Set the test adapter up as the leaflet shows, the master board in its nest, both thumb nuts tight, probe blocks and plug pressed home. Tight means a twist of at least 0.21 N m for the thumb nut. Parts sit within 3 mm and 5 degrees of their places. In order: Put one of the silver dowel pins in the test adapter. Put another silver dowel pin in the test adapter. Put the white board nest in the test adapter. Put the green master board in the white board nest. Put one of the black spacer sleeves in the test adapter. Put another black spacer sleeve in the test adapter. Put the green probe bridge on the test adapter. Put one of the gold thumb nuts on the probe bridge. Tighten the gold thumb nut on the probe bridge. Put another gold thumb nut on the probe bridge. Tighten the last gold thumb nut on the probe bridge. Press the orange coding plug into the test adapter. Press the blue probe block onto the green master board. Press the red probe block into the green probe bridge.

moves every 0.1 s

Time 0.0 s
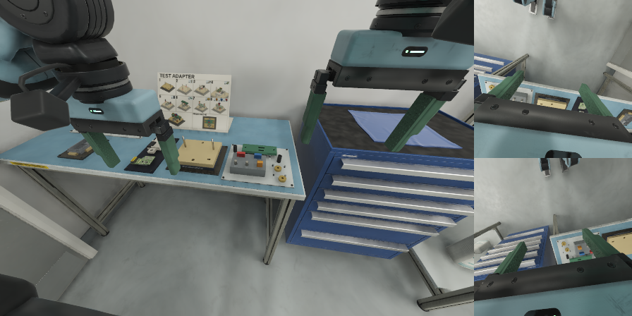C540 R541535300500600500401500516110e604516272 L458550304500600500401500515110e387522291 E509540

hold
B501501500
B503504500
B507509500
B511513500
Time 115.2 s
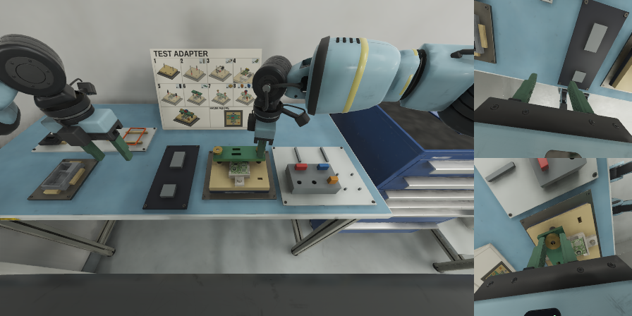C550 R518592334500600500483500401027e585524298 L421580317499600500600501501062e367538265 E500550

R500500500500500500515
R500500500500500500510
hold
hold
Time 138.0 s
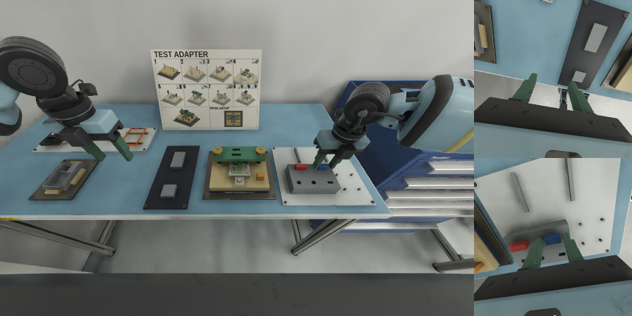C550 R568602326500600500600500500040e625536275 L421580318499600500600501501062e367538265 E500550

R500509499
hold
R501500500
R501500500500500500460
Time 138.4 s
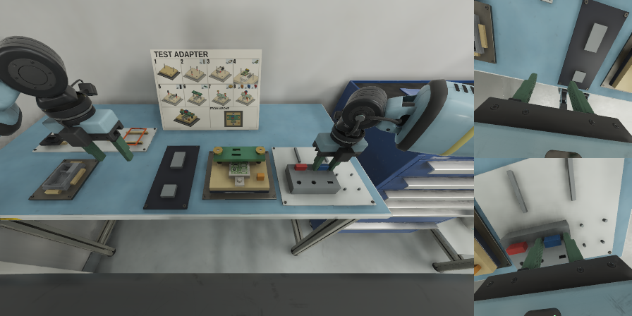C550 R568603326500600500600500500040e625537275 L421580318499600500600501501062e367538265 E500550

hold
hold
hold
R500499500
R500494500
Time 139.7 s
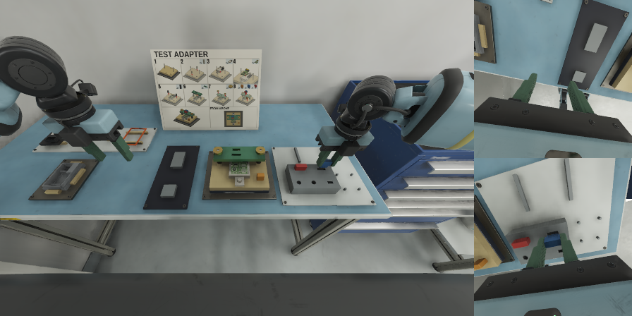C550 R568598326500600500600500500029e625535275 L421580318499600500600501501062e367538265 E500550

R499477500
R491467501e494484504
R480464503e486480510
R463474507e475484521
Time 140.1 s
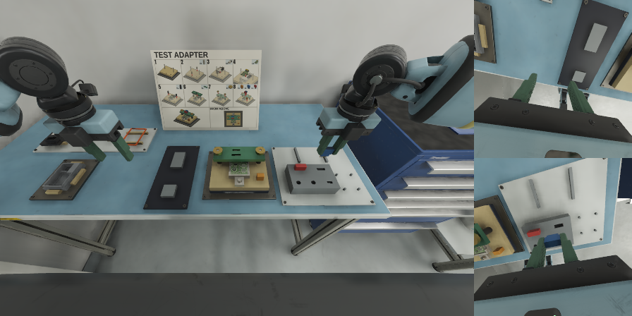C550 R562584328500600500600500500029e622529277 L421580318499600500600501501062e367538265 E500550

R448489509e464490530
R442497509e459494531
R441498508e457494528
R442500507e454496526
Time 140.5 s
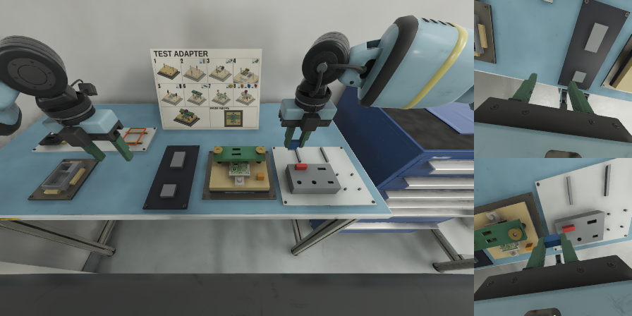C550 R537581331500600500600500500029e605525289 L421580318499600500600501501062e367538265 E500550

R442499509e451496523
R441501510
R441500510500500500500
R444501509
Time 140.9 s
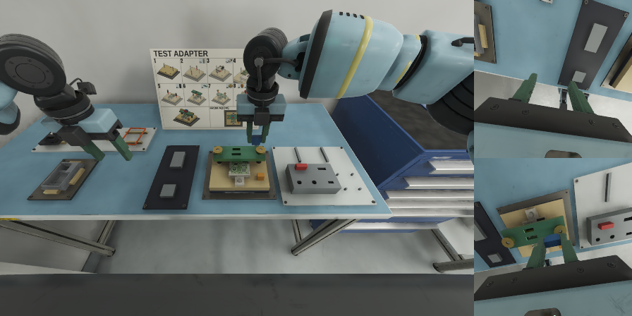C550 R511581335501600499600499500029e582524298 L422580317499600500600501501062e367538265 E500550

R452504508500500501500
R469510505
R486515503
R497512502
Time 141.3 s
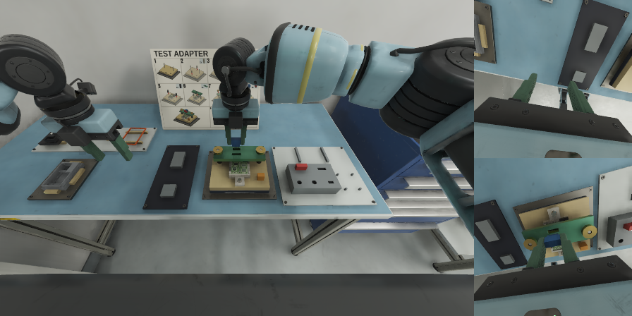C550 R499586337500600499600500500029e567527301 L422580317499600500600501501062e367538265 E500550

hold
hold
hold
R501501500
R502502501
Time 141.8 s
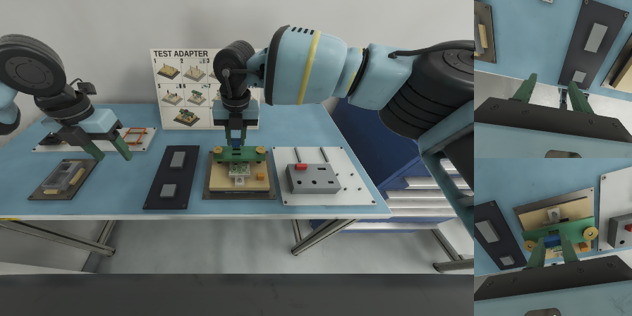C550 R499586337500600499600500500029e567528301 L421580317499600500600501501062e367538265 E500550

R501506501
R501510501
R500511501
R500510500
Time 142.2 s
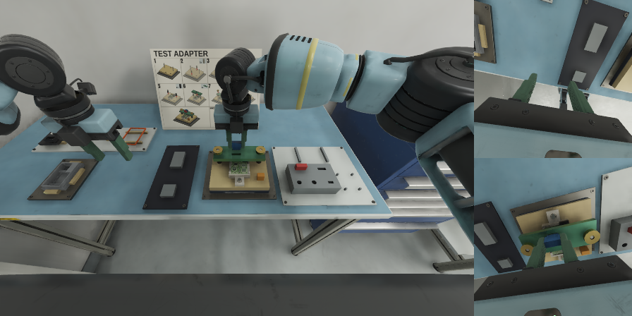C550 R500590338500600499600500500029e568530302 L421580317499600500600501501062e367538265 E500550

R500506500
hold
hold
R500504500
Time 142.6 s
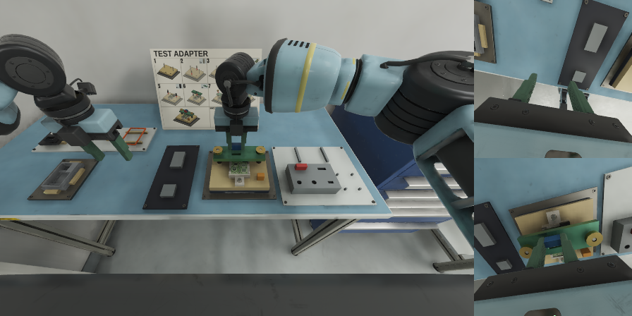C550 R500592338500600499600500500029e568530302 L421580317499600500600501501062e367538265 E500550

R500507499501500499500
R500506499
R500505500
R500502500
R500500500
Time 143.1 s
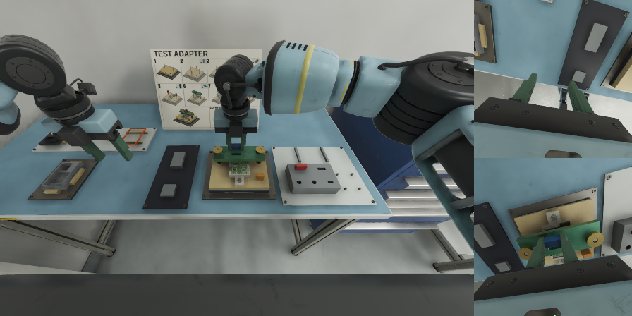C550 R500592338501600500600499500029e567531302 L421580318499600500600501501062e367538265 E500550

R500499500
hold
hold
R500499500500500500515
R500499500500500500511
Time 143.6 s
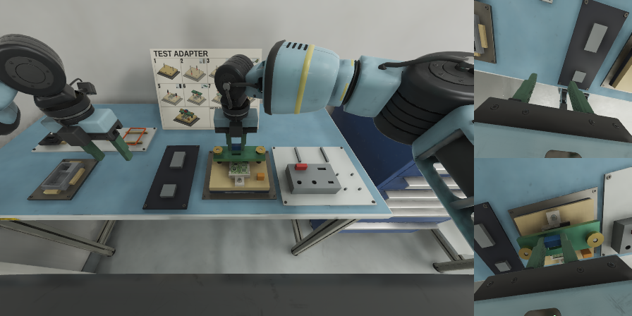C550 R500592338501600500600499500031e567531302 L421580317499600500600501501062e367538265 E500550

hold
hold
R500495500
R501486499
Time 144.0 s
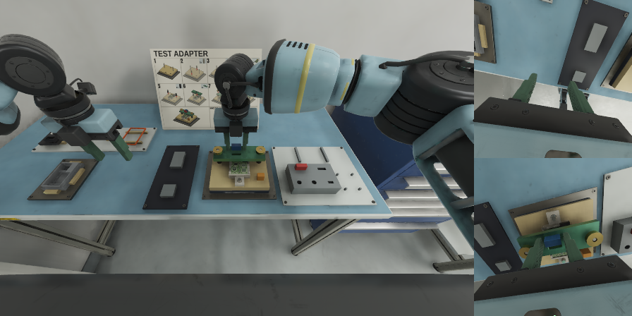C550 R500591338501600500600499500040e567530302 L421580317499600500600501501062e367538265 E500550

R508482498500500500504
R518485496
R532492493e533491494
R545500490e545494491
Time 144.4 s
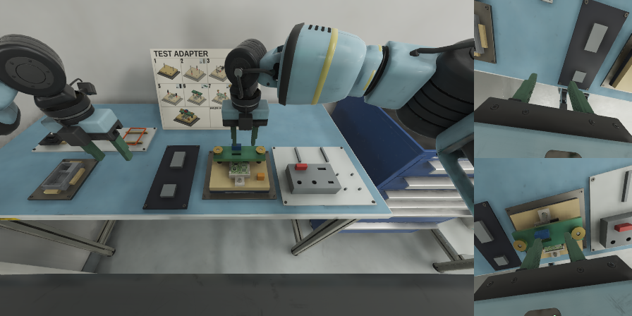C550 R508585336501600500600499500044e576526300 L422580318500600500600500501062e367538265 E500550

R553504489
R556505488499499500500
R556504488
R556505488
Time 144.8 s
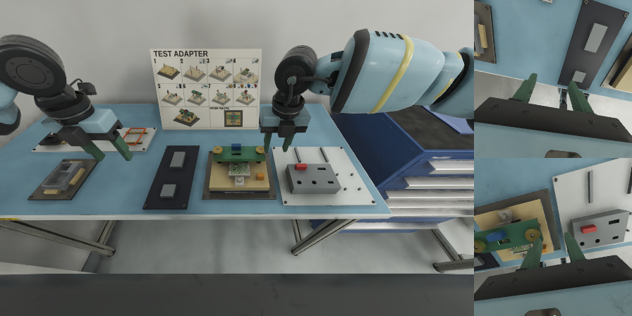C550 R532587331500600500600500501044e599527293 L421580318500600500600500501062e367538265 E500550

R551508489
R541512490500499500500e534505479
R527516493
R513518496
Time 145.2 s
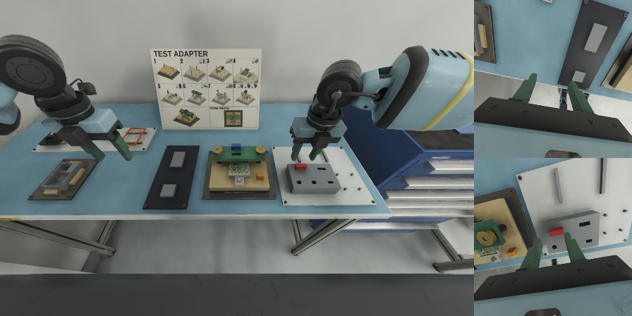C550 R550592326500600500600500501044e614529284 L421580318499600500600501501062e367538265 E500550

R504515499
R500507500
hold
hold
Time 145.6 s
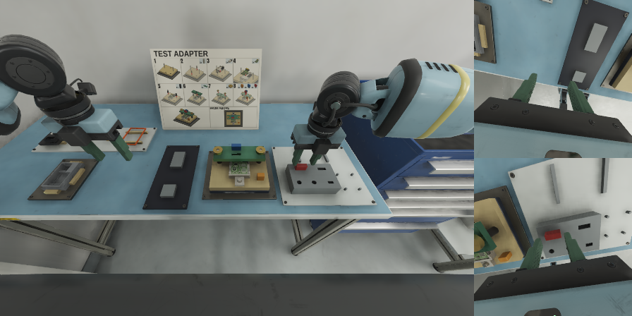C550 R551596326500600500600500501044e614531284 L421580318499600500600501501062e367538265 E500550

R500500500
R500504500500501500500
R500511500
R500515501500501500500
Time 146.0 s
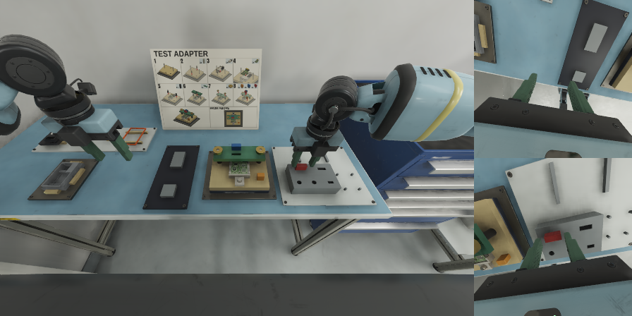C550 R551599326500600500600500501044e614532284 L421580318499600500600501501062e367538265 E500550

R500516501
R500512500
hold
hold
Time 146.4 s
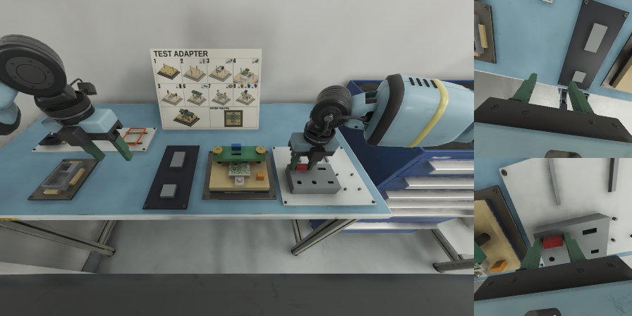C550 R551603326500600500600500500044e614535285 L421580318499600500600501501062e367538265 E500550

R500500500500500500460
R500500500500500500460
R500500500500500500463
hold
R500499500
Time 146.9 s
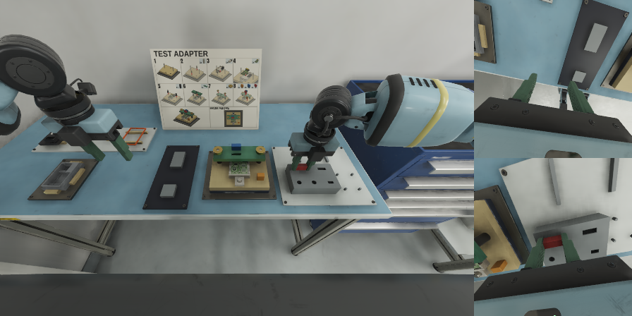C550 R551603326500600500600500500033e614535285 L421580318499600500600501501062e367538265 E500550

R500491500
R500483500
R500481500
R500483501
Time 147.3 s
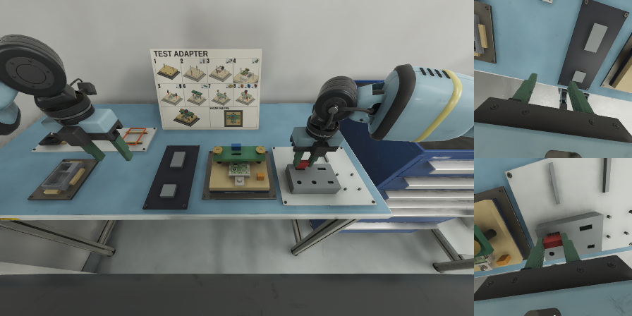C550 R551597326500600500600500500033e614532284 L421580318499600500600501501062e367538265 E500550

R500490501
hold
hold
R499490500
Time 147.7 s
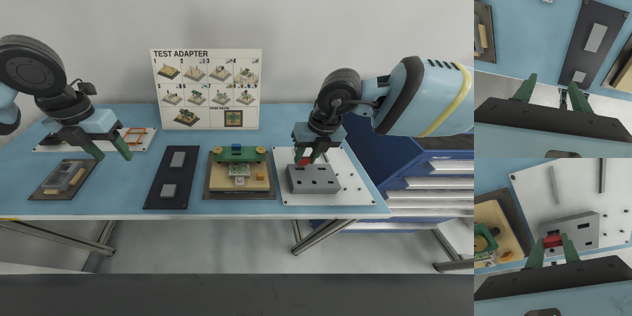C550 R551595326500600500600500500033e614531284 L421580318499600500600501501062e367538265 E500550

R498479500e499487499
R493469500
R485465500
R468474503
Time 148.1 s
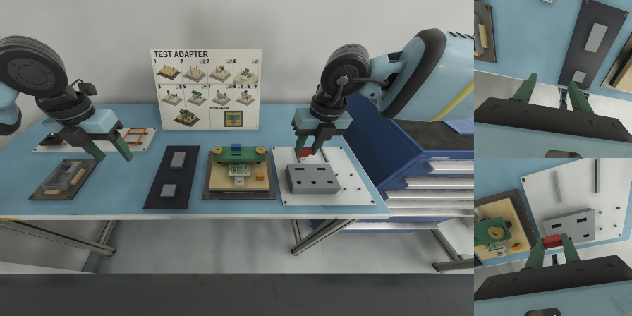C550 R547583327500600500600500500033e612525285 L421580318499600500600501501062e367538265 E500550

R452487507
R445497507e454493524
R444500507e453495521
R445500507e452498518
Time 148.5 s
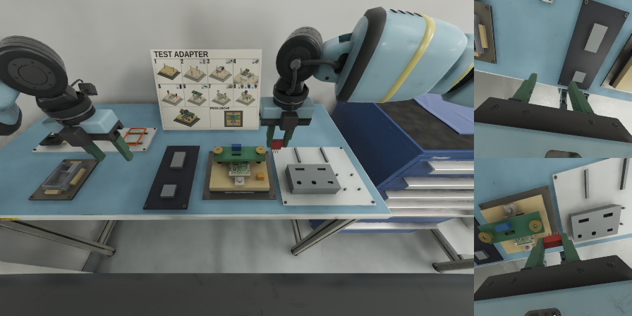C550 R525580329501600500600499500033e593522295 L422580318499600500600501501062e367538265 E500550

R446500508e450499515
R450500508500500501500
R457502506
R474510503
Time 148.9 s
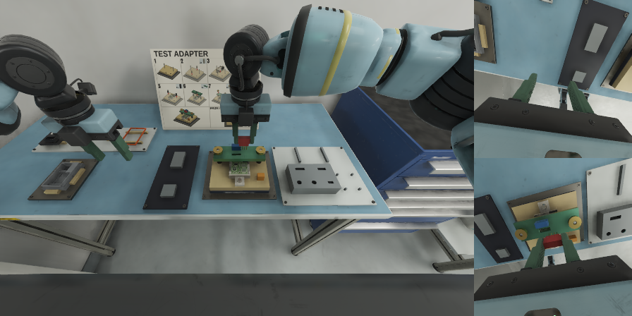C550 R503580332500600499600500500033e573522300 L422580318499600500600501501062e367538265 E500550

R489514501
R498510501
hold
hold
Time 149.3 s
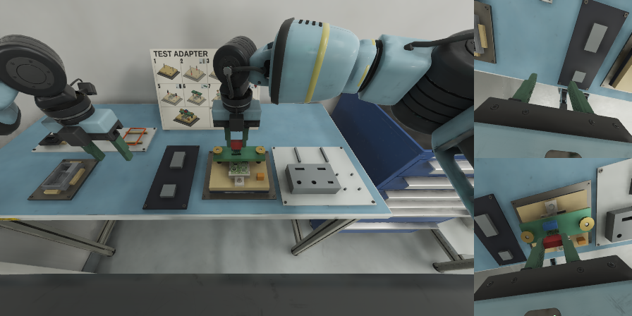C550 R500584333500600500600500500033e570525301 L421580318499600500600501501062e367538265 E500550

hold
R500502499
R499505499
R499512500
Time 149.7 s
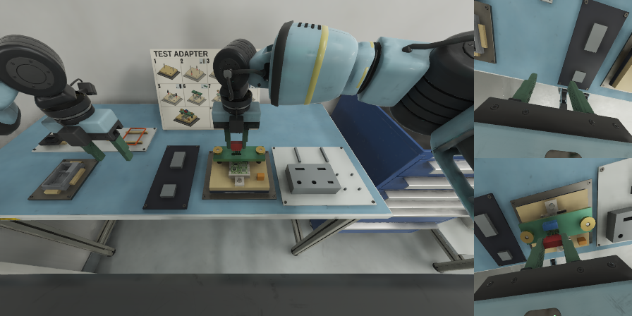C550 R500585333500600500600500500033e570525301 L421580318499600500600501501062e367538265 E500550

R499518500
R500517499
R500512499
R500507499
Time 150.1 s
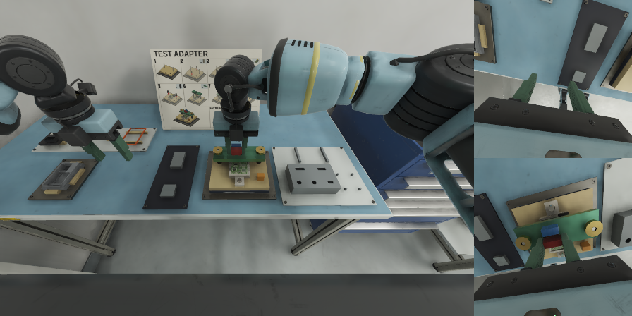C550 R500592333500600500600500500033e570528301 L421580318499600500600501501062e367538265 E500550

hold
hold
hold
R500504499499500500500
R500508499
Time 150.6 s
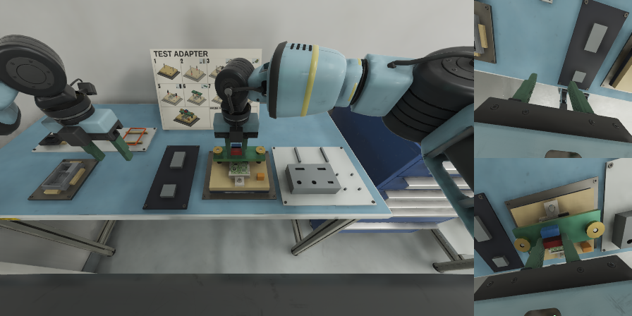C550 R500593333500600500600500500033e570529302 L421580318499600500600501501062e367538265 E500550

R499507499
hold
R499503499
R499500499
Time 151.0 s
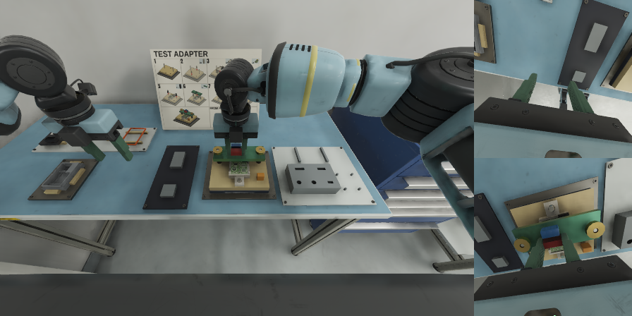C550 R500593333500600500600500500033e569529302 L421580318499600500600501501062e367538265 E500550

R499499499499500500500
hold
hold
R499499499499500500514
R499499499499500500511
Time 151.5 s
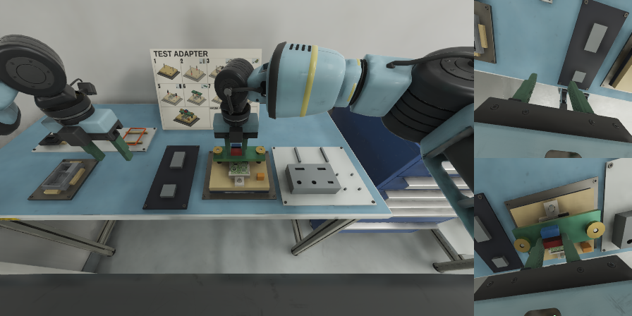C550 R500592333500600500600500500041e569529301 L421580318499600500600501501062e367538265 E500550

hold
hold
R500499500
R500491500
R501482500
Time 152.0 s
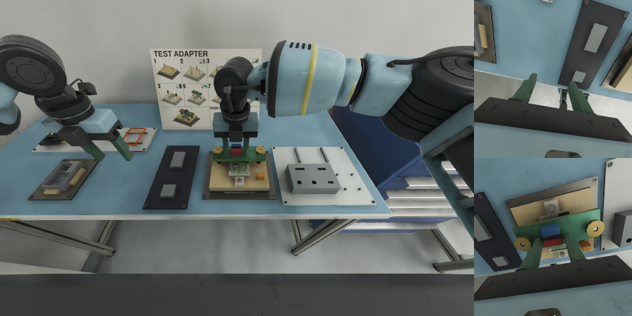C550 R499591332500600499600500500044e569528301 L421580318499600500600501501062e367538265 E500550

R509478496
R519478492
R532479487
R543480482
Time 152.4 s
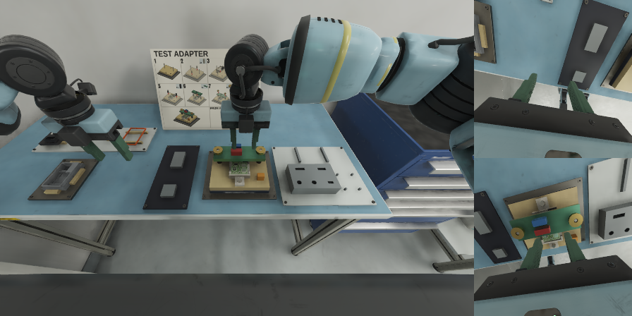C550 R508581329500600499600500500044e578523299 L421580318500600500600500501062e367538265 E500550

R549480480e549487483
R549481480500500500500e548487479
R549482481
R548483481
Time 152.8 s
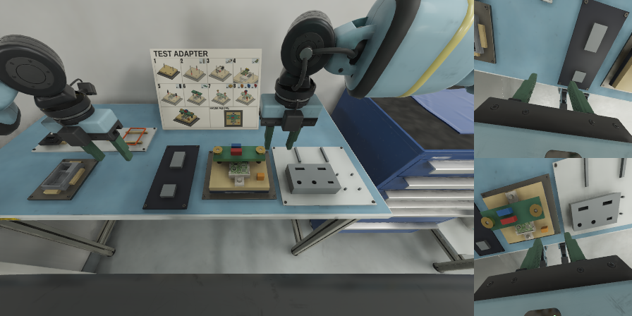C550 R529573320500600500600500500044e600518290 L421580317500600500600500501062e367538265 E500550

R547482482
R543483483
R532487487
R521492492
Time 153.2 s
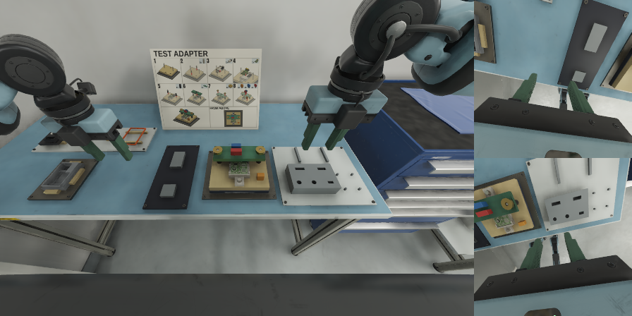C550 R547565313500600500600500500044e615518279 L421580318500600500600500501062e367538265 E500550

R510497497
hold
R500500500
hold
hold
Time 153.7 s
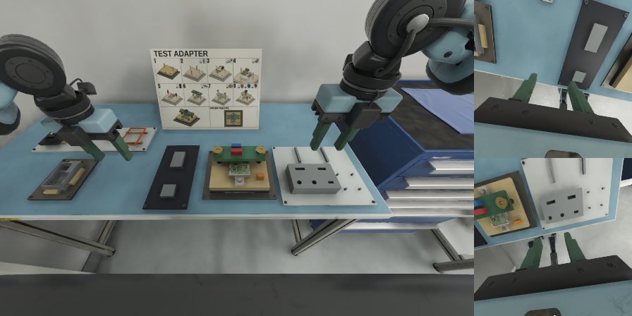C550 R549565312500600499600500500044e617518277 L421580317499600500600501501062e367538265 E500550

hold
hold
hold
R500500500501500500500
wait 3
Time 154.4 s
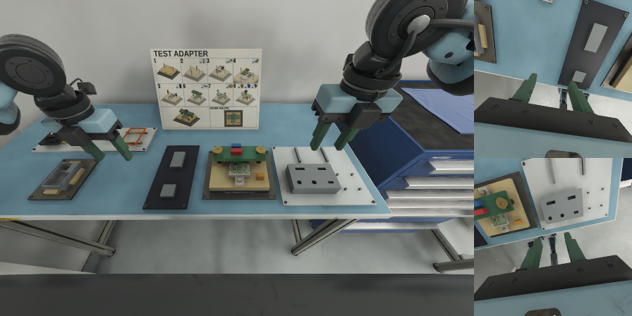C550 R549565312500600500600500500044e617518277 L421580317499600500600501501062e367538265 E500550

hold
hold
hold
hold
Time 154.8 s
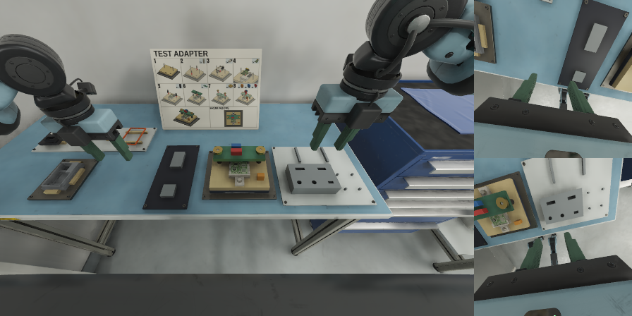C550 R549565312500600500600500500044e618518277 L421580317499600500600501501062e367538265 E500550

done
